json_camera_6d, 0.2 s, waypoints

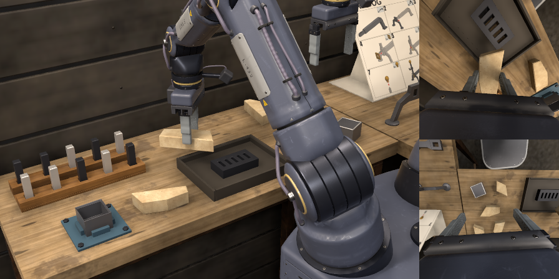R 292 -204 1241, 3 88 47, -80 31 -52, 110. L -45 -14 1199, 3 88 47, -24 46 -85, 46. Base. Camera 644, -3 -88 -47
{"right": {"position": [0.292, -0.204, 1.241], "rotation": [0.601, 0.359, -0.714, -0.799, 0.305, -0.518], "gripper": 0.110}, "left": {"position": [-0.045, -0.014, 1.199], "rotation": [0.970, 0.088, -0.225, -0.240, 0.463, -0.853], "gripper": 0.046}, "base": [0.000, 0.000, 0.000]}

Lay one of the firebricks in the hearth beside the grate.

{"right": {"position": [0.292, -0.204, 1.241], "rotation": [0.601, 0.360, -0.714, -0.799, 0.306, -0.518], "gripper": 0.110}, "left": {"position": [-0.039, -0.010, 1.189], "rotation": [0.921, 0.152, -0.360, -0.389, 0.439, -0.810], "gripper": 0.034}, "base": [0.000, 0.000, 0.000]}
